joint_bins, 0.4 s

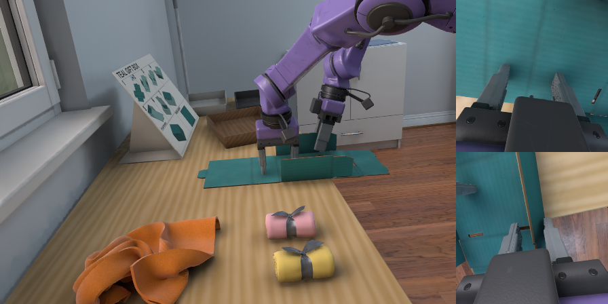R joints 134 -3 21 108 -35 -14 38, 506 -70 812, 27 17 -95, 31 -95 -8, 35. L joints 107 10 44 72 -35 -57 -15, 585 54 797, 5 -16 -99, -95 -32 0, 65. Torso joints 687. Base. Camera 365 884 1172, 36 -86 -35, -93 -35 -11

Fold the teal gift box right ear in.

128 137 128 130 119 125 131 95 128 128 128 128 128 128 128 176 127 128 128 128
